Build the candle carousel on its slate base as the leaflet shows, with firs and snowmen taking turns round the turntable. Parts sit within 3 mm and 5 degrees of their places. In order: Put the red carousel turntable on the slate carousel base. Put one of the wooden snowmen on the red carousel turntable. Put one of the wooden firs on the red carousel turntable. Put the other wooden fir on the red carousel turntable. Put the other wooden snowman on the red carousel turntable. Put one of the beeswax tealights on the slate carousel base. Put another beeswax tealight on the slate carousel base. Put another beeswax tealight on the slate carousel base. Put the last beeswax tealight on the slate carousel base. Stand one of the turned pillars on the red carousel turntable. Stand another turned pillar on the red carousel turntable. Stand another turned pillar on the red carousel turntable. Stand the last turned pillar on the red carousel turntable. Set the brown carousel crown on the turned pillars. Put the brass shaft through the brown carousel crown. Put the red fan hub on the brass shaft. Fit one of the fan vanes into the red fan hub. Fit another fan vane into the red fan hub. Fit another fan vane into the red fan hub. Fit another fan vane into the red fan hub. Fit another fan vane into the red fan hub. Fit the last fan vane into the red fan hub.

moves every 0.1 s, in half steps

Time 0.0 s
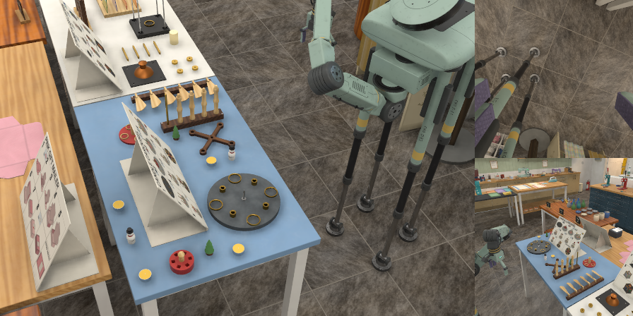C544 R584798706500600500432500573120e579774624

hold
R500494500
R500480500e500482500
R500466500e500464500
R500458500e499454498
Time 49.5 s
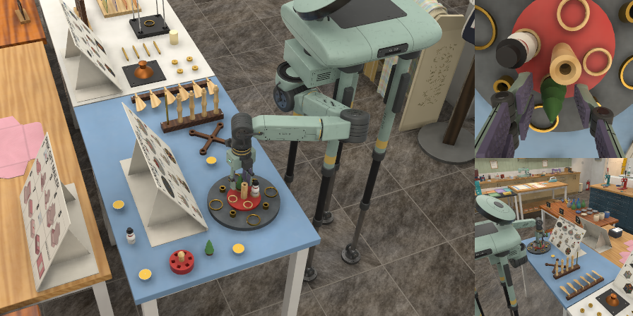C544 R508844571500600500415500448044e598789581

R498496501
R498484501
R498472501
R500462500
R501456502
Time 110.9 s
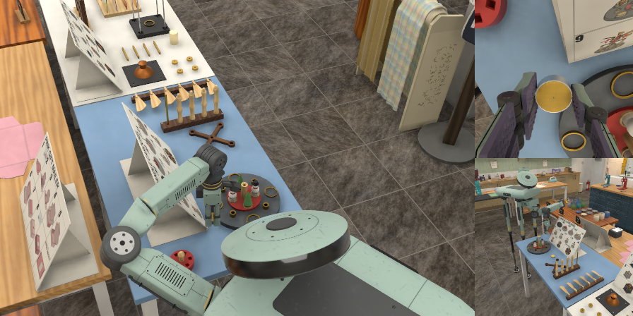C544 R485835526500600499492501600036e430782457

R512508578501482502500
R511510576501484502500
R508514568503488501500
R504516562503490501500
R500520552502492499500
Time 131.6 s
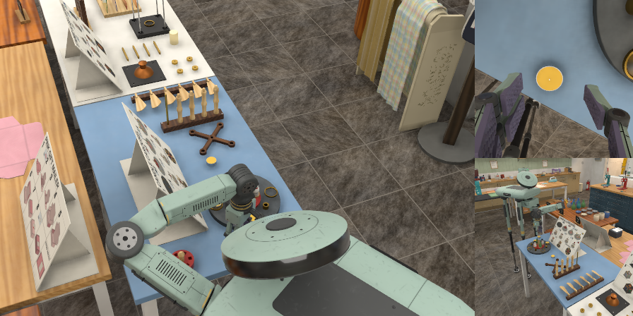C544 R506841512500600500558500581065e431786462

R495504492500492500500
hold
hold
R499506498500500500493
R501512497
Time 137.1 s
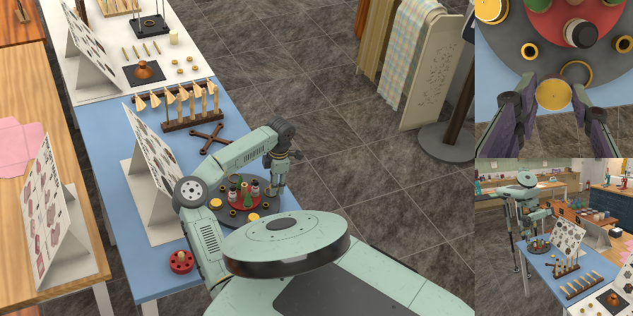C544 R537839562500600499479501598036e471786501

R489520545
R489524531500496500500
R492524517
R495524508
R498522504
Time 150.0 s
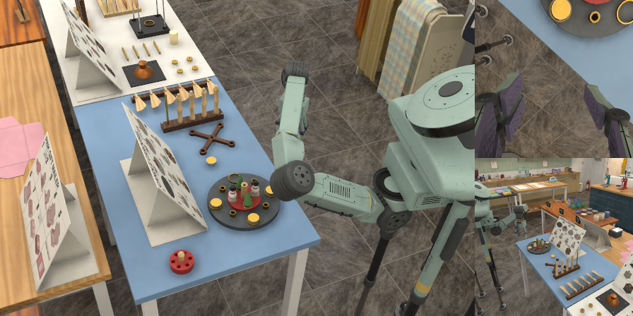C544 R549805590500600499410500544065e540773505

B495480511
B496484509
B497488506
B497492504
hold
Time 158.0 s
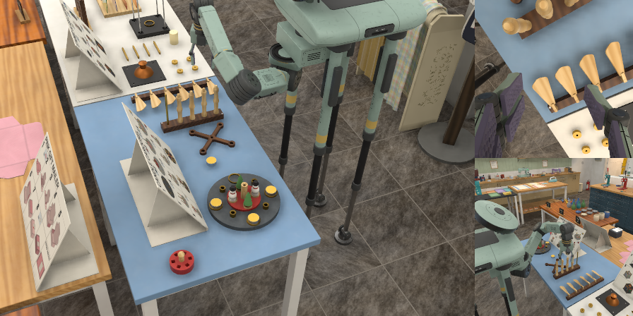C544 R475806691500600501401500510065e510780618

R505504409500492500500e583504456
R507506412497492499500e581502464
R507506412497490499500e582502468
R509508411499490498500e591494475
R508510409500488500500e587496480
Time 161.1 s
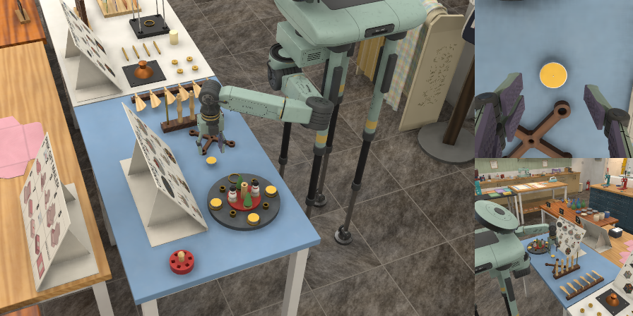C544 R483842610500600500404500471065e572794602

R502520499
R503524498
R503526498
R502526499
R501526497
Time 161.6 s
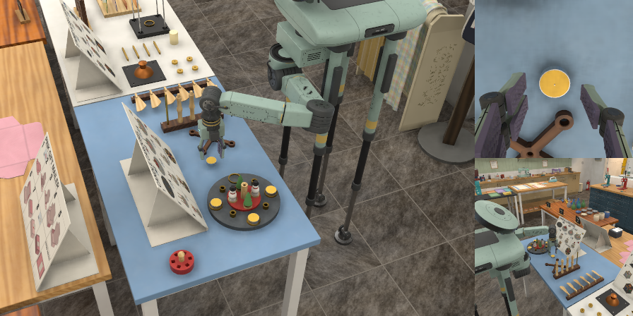C544 R483847610500600500404500471058e573797602

R500528500
R500526500
R500520500
R499516498
R499512498
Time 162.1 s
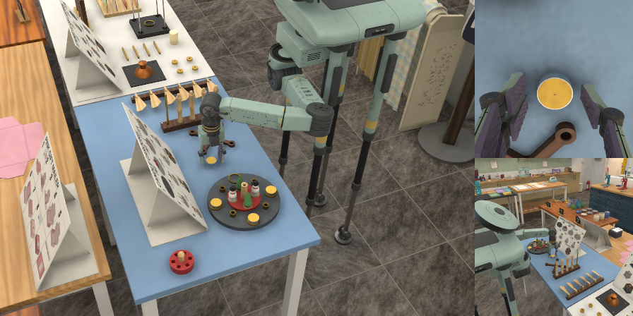C544 R483854610500600500404500471058e573800601

hold
hold
hold
R500500500502502499474
hold
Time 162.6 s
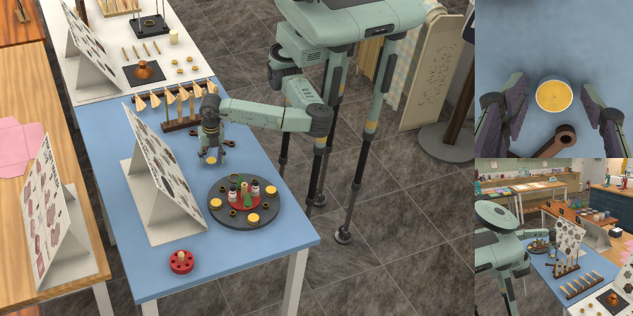C544 R483855609500600500404500471058e573801601

R500500500500500500500
hold
hold
hold
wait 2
R500500500500500500494
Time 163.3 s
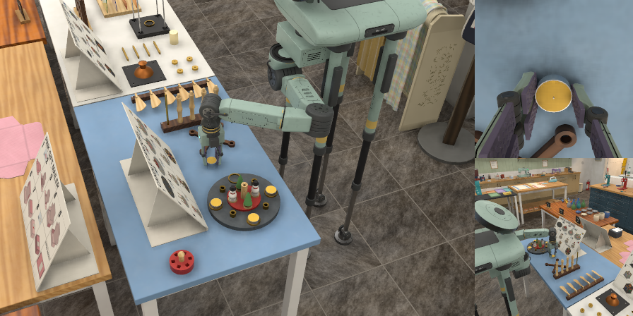C544 R483855609500600500404500471036e573801601

hold
hold
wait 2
R500490500
R500480500
R500470500
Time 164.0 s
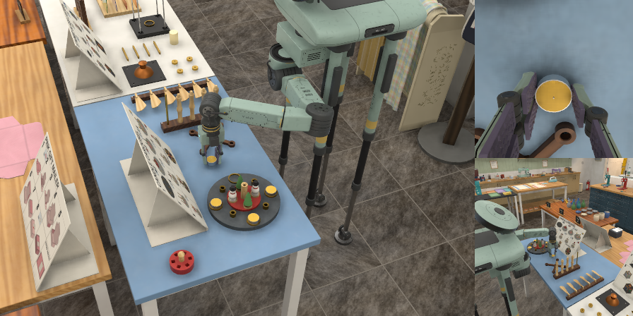C544 R483853609500600500404500471036e573800601

R502466499
R504462495
R510464489
R521472477
R532480465
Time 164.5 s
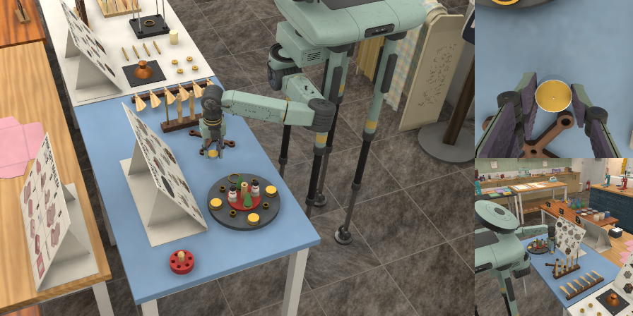C544 R485844607500600500404500471036e575796602

R542490454
R545494447
R547496444
R548498445
R546502449e537488517
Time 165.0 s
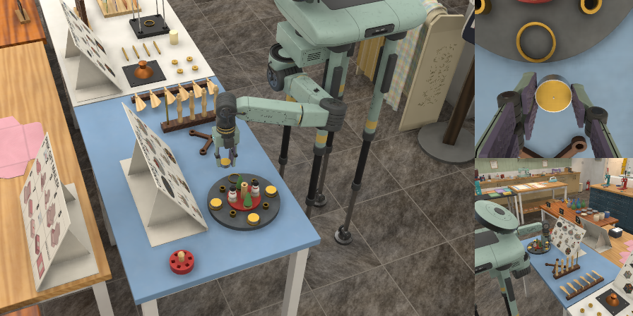C544 R496842595500600501404500471036e585798605

R540506455e532474520
R530512466e521480515
R520516475
R512518485
R505518492
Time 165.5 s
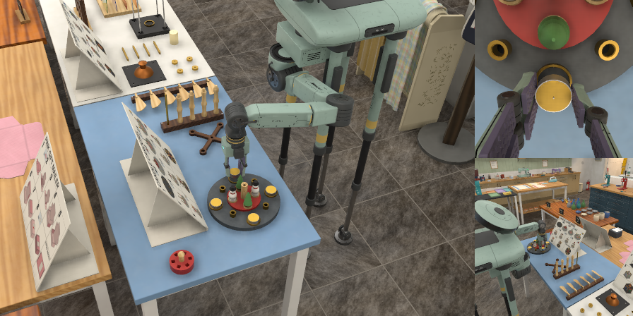C544 R504845585500600500404500471036e591796608

R501514497
R500510500
hold
R500502500
hold
hold
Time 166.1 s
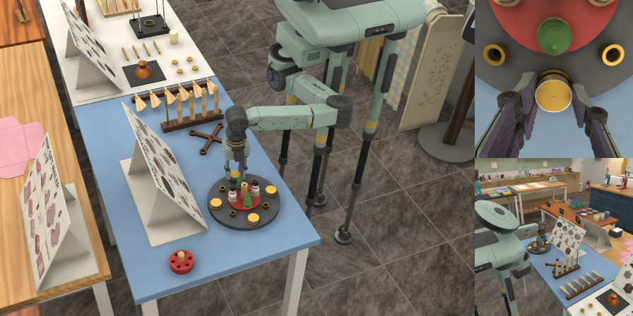C544 R504848585500600500404500471036e591797608

hold
R498502501
R498504501
R499506503
R501506502
R501506502
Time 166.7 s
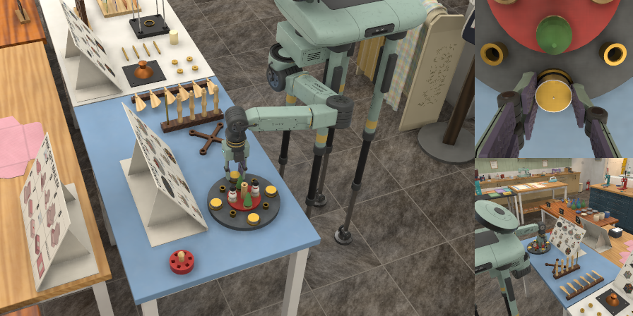C544 R504849585500600500404500471036e591797608

hold
R500504500
R500500500
hold
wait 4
R500500500500500500520
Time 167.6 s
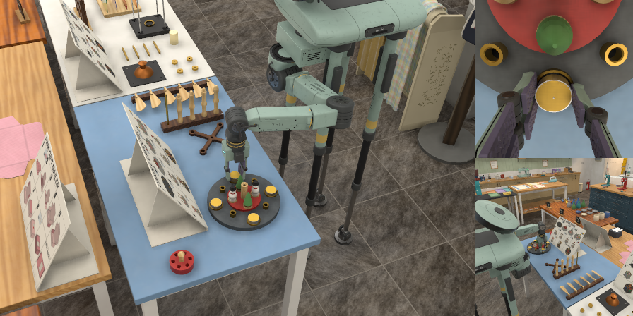C544 R504849585500600500404500471036e591797608

hold
hold
hold
hold
hold
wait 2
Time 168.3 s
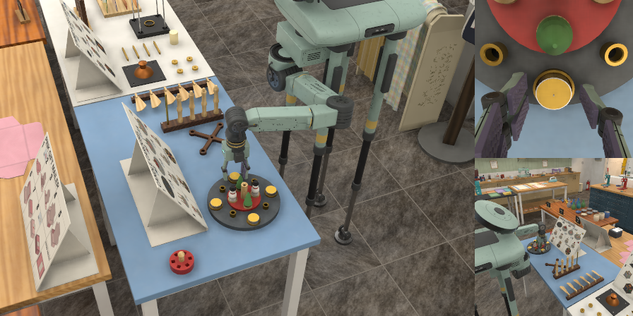C544 R504849585500600500404500471056e591797608

R500496500
R498490501
R498480501
R498472501
R498468501
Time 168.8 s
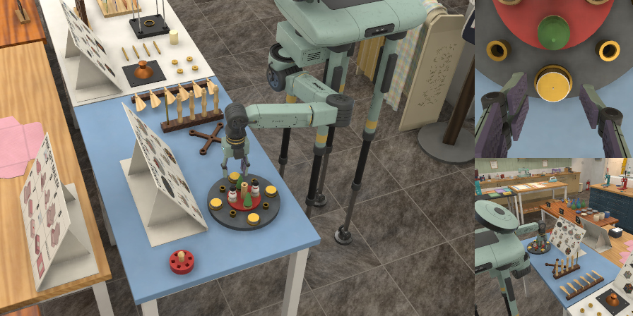C544 R504845586500600500404500471056e591796608

R498466501
R498466501
R498466501
R499472503
R499480503
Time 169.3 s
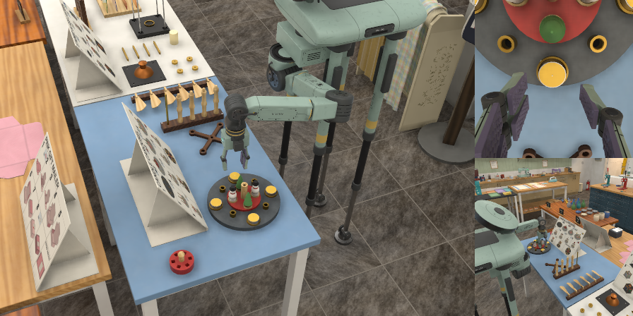C544 R503837586500600500404500471056e589792609

R501488502
R500494500
hold
hold
R493490512500508500494
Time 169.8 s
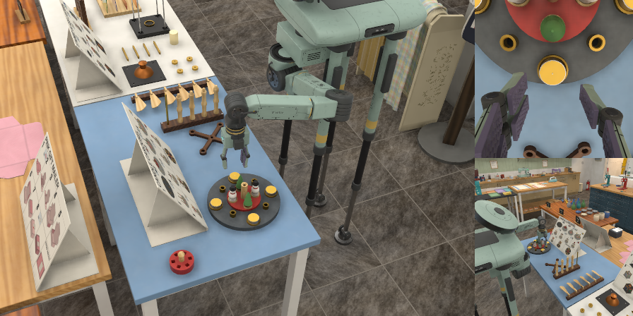C544 R503835586500600500404500471056e589791609

R486476523500516500500
R478466536499524498500
R473462543500528500500
R469456551500532500500
R469452551500532500500
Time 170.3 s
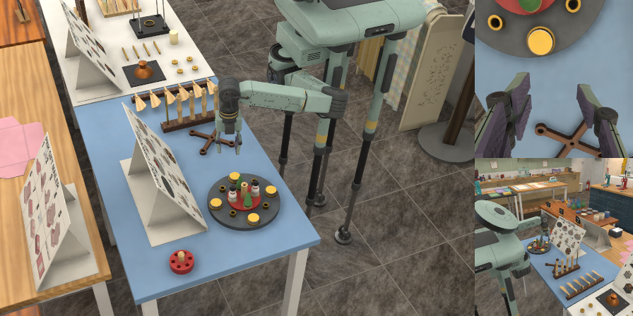C544 R498827595500600500400500492050e585787608

R466450555500534500500
R469452551502534499500
R465454553502534499500
R464460554500534500500
R460472559500534500500
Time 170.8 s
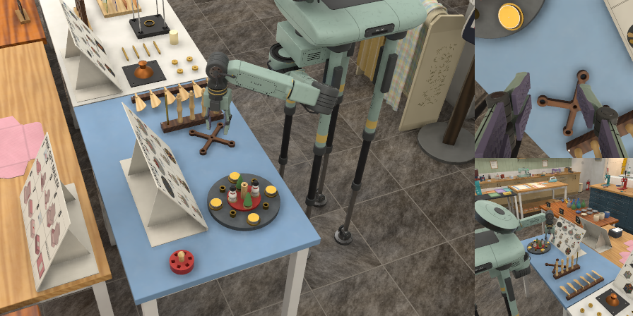C544 R489815610500600499403500523050e575782607

R456482564502534499500e449484495
R450488566502534499500e445484495
R449490564501534502500
R451492565501534502500
R451492568500534500500
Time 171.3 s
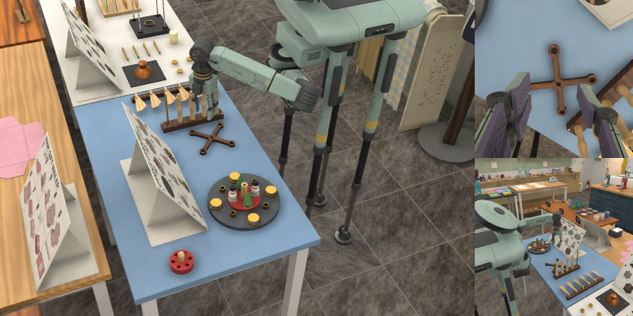C544 R477811626500600500414500551050e560779606

R447492570500534500500
R446490568501532502500
R449492569501534502500
R449492571500534500500e429488515
R450494570500532500500e429488520
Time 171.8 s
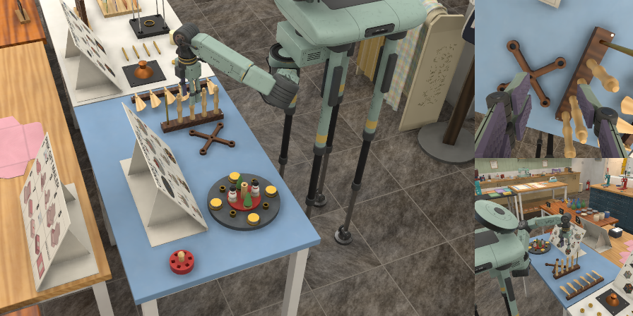C544 R462808647501600499436501577050e541776608

R454496568500532500500e432492520
R461504558501528502500e443500515
R466510551503524501500e451504513
R475518538503518501500
R483522525500512500500
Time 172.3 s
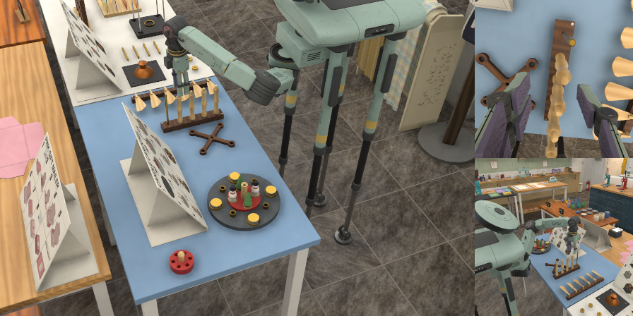C544 R454810659501600500453500588050e526776612

R489520516
R494514509501504502500
R496508505
hold
hold
hold
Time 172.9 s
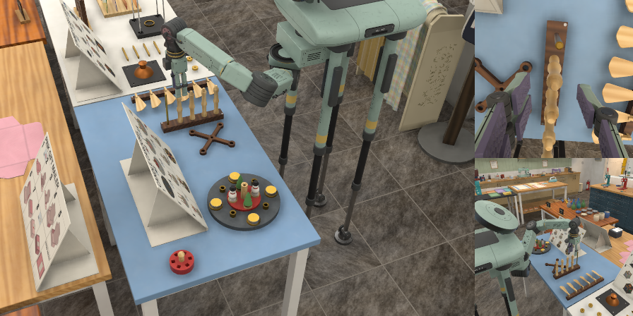C544 R452813662500600500456500590050e524777612

R503504501500500500492
R503510501
R501516502
R501520502
R501522502
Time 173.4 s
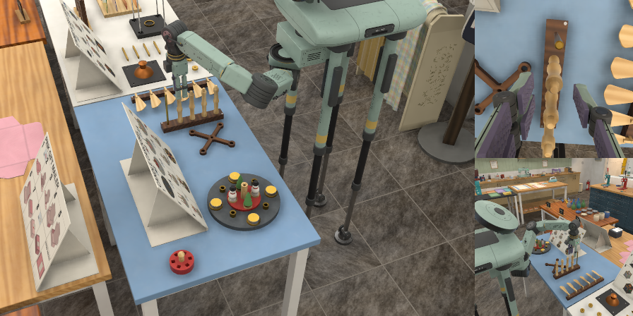C544 R452816662500600500456500590042e524778612

R501522502
R500522500
R498522501
R498522501
R500522500
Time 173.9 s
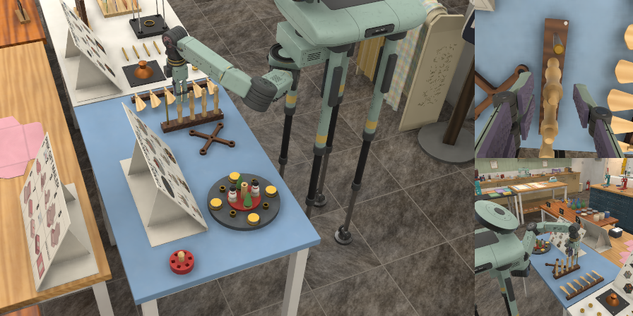C544 R452823662500600500456500590042e523781611

R502522499
R500518500
R500514500
R500510500
R500506500
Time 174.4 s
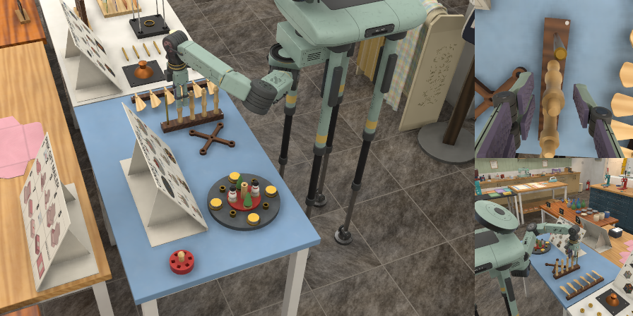C544 R452827662500600500456500590042e524783610

hold
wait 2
R500500500498500501460
R500500500498500501460
R500500500500500500460
R500500500500500500462
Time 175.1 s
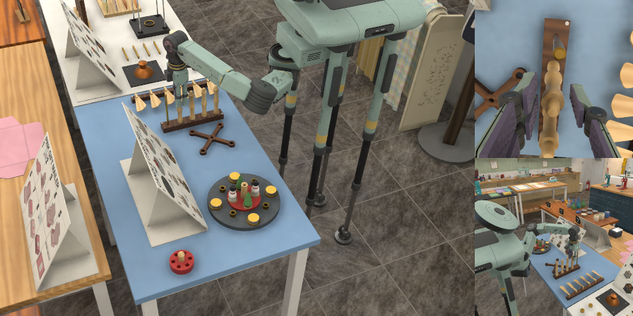C544 R452827662500600500456500590031e524783610

hold
hold
hold
hold
hold
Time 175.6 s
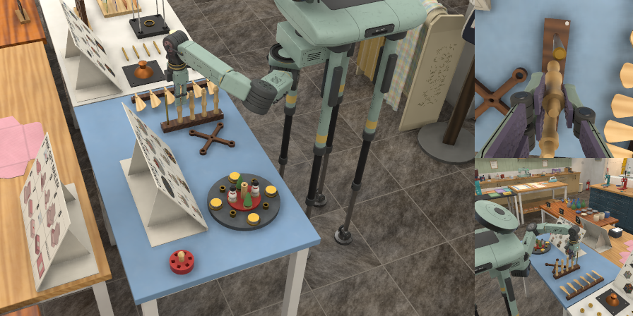C544 R452827662500600500456500590018e524783610

hold
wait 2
R500494500
R500488500
R500482500
R500476500
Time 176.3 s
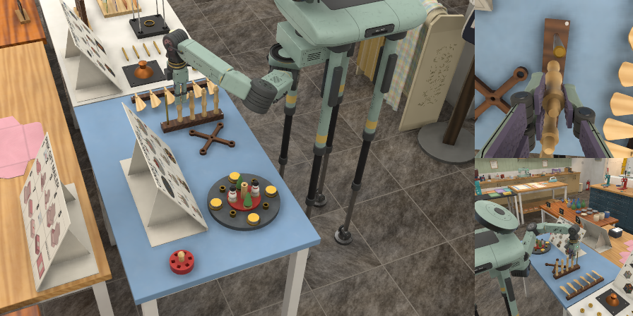C544 R452825662500600500456500590018e524782610

R500472500
R501468497
R503466491
R506466480500498500500
R510470465500494500500e524486496
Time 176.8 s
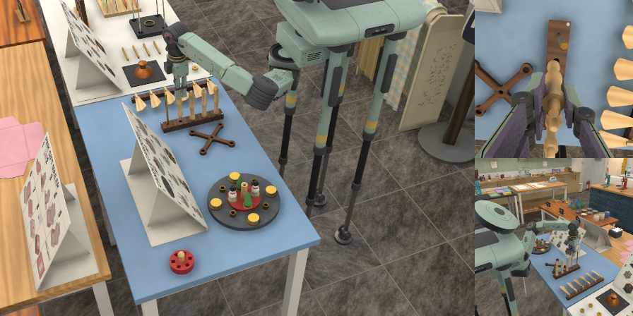C544 R453817660500600500456500590018e525779611

R514476448501490497500e533490493
R518484436501488497500
R520490428500486500500
R519492423500486500500
R520496425500486500500
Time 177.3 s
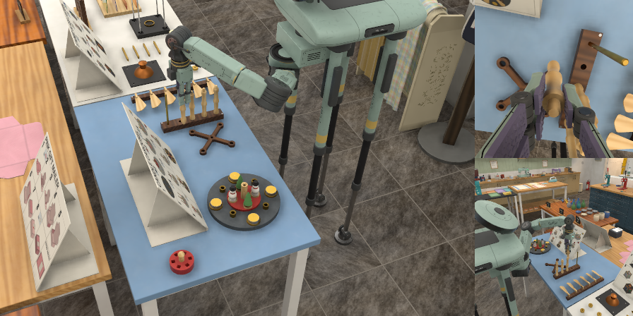C544 R457812644500600500447500584018e535779608

R523496421499484498500
R524496420499484498500
R527498420500484500500
R529500417498482501500e548504493
R533500414498480501500e549502495
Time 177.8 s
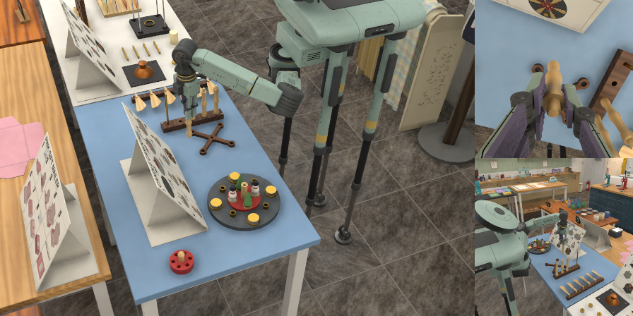C544 R464812623500600501435500576018e547782605

R534498416499480498500e544502498
R534498416499480498500
R534498413499480498500
R534498413498480501500
R534500413498480501500
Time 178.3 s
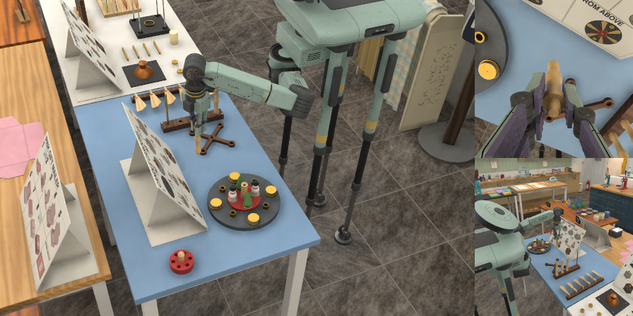C544 R473811601500600501422500563018e556783604

R534502413498480501500
R534502416499480498500e523486506
R532502417499480498500e520474513
R531498416497480499500e514480510
R533498414498480501500
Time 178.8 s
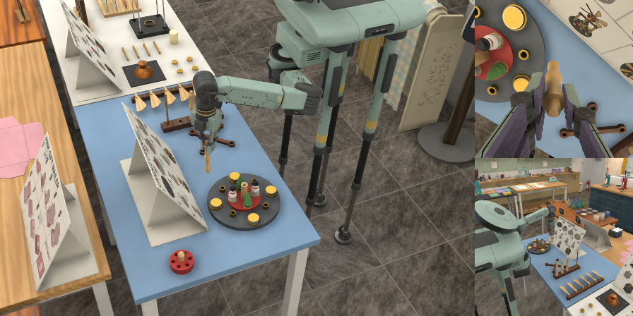C544 R480812581501600501413500549018e561781605

R533498414498480501500
R534502416498480501500
R532502420499480498500
R532502424499482498500
R533502433497482499500
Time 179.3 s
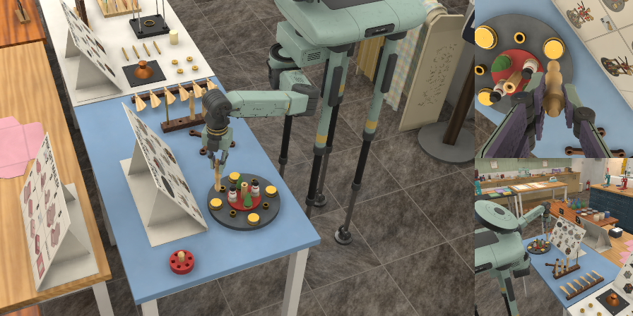C544 R489811559501600501405500533018e559782605

R536504446497482499500
R539504453498484501500
R535506463500486500500
R533508469500488500500
R525512479499492498500
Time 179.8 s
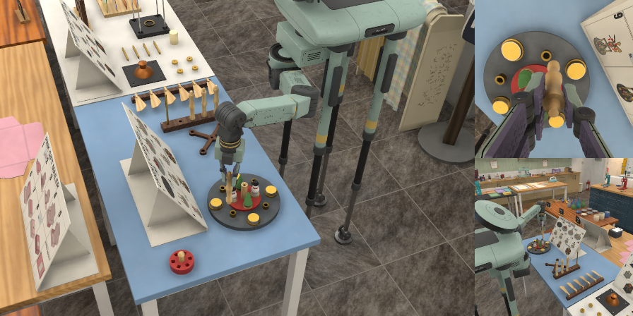C544 R498813546500600501402500519018e560783604

R517516486499494498500
R508518495
R503520498
R503516501
R503512501
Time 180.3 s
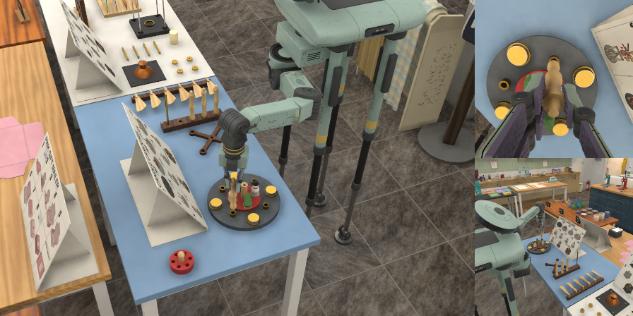C544 R502817544501600500401501515018e562785604

hold
R500502500
hold
hold
R500502500
R498504501
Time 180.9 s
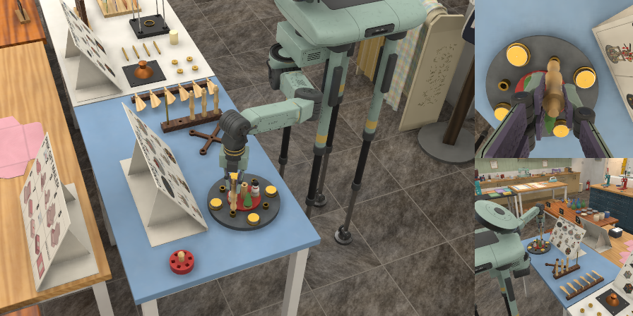C544 R502818544501600500401501515018e563786604

R498506501
R498506501
R500506500
R500506500
R500506500
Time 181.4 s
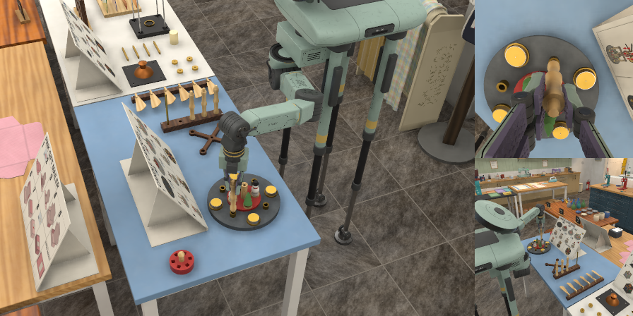C544 R502820544501600500401501515018e563786603

R498506501
R498506501
R500508500
R502508499
R500508500
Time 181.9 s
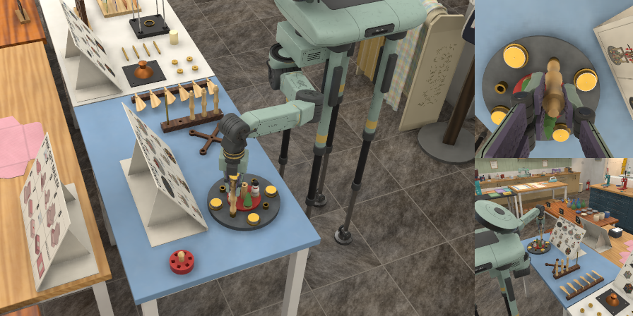C544 R502822544501600500401501515018e564787603

R500508500
R500508500
R500508500
R500506500
R500506500
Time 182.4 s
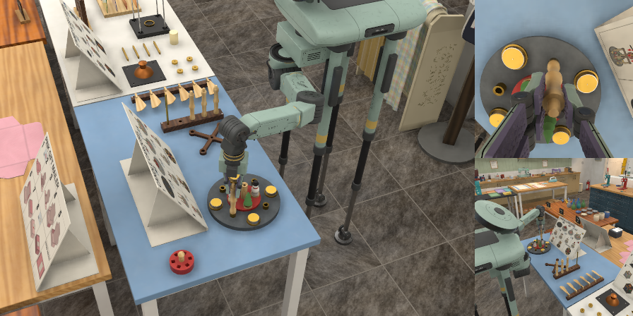C544 R502824544501600500401501515018e564788603

R500506500
R500508500
R500508500
hold
R500510500
R500502500
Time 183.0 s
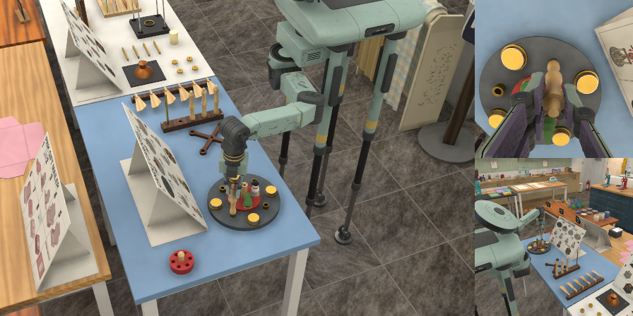C544 R502824544501600500401501515018e565789603

hold
hold
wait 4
R500506500
R500508500
R500510500
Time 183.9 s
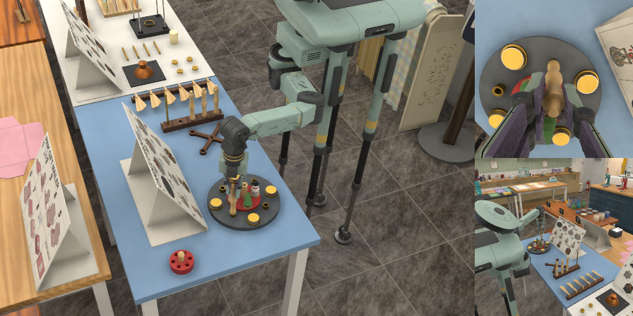C544 R502824544501600500401501515018e565789603

R499512498
R499514498
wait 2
R501512497
R499510498
R499508498
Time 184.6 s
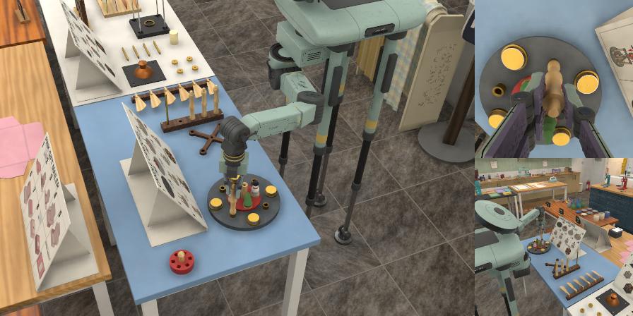C544 R502824544501600500401501515018e565789603

R497504499
R500502500
R500498500
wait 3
R500502500
R500504500
